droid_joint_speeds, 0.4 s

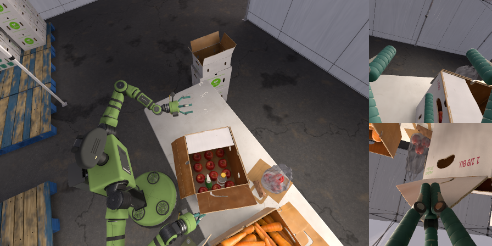R joints 101 113 -95 132 77 -45 -30, 431 -414 399, 79 11 -61, -53 62 -58, 2. L joints 114 57 -124 120 -13 -46 -13, 630 187 506, 97 -25 0, -15 -59 79, 102. Torso joints 811. Camera 410 -477 1455, 11 50 -86, 92 -37 -10

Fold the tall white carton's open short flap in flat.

[0.07, -0.43, 0.38, 0.15, -0.02, -0.54, 0.57, 0.99, 0.00, 0.00, 0.00, 0.00, 0.00, 0.00, 0.00, 0.00, 0.000]
